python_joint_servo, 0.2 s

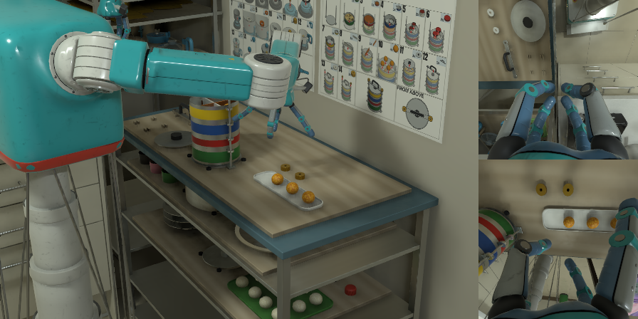R joints 68 49 -61 85 -91 90 7, 499 -227 158, -10 11 -99, -76 -65 1, 34, tips 0 -23 123, 96 0 108, 0 24 123, -95 0 110. L joints 92 87 -77 123 -72 88 -86, 366 327 302, 0 1 -100, -78 -63 0, 17, tips 0 15 123, 16 0 123, 0 -15 123, -15 0 123. Torso joints 510. Base. Camera -493 -1446 750, 54 74 -39, 80 -60 -2
right.servo_j([1.181, 0.855, -1.073, 1.484, -1.585, 1.572, 0.123])
right.gripper.move(0.034)
right.move_thumb(0.000, -0.023, 0.123)
right.move_index(0.096, 0.000, 0.108)
right.move_middle(0.000, 0.024, 0.123)
right.move_ring(-0.095, 0.000, 0.110)
left.servo_j([1.602, 1.524, -1.350, 2.146, -1.261, 1.531, -1.506])
left.gripper.move(0.017)
left.move_thumb(0.000, 0.015, 0.123)
left.move_index(0.016, 0.000, 0.123)
left.move_middle(0.000, -0.015, 0.123)
left.move_ring(-0.015, 0.000, 0.123)
torso.move(0.510)
base.move(0.000, 0.000, 0.000)

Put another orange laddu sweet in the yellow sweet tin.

right.servo_j([1.106, 0.850, -1.103, 1.456, -1.636, 1.494, 0.073])
right.move_index(0.096, 0.000, 0.109)
right.move_ring(-0.097, 0.000, 0.109)
left.move_thumb(0.000, 0.015, 0.122)
left.move_index(0.016, 0.000, 0.124)
left.move_middle(0.000, -0.016, 0.123)
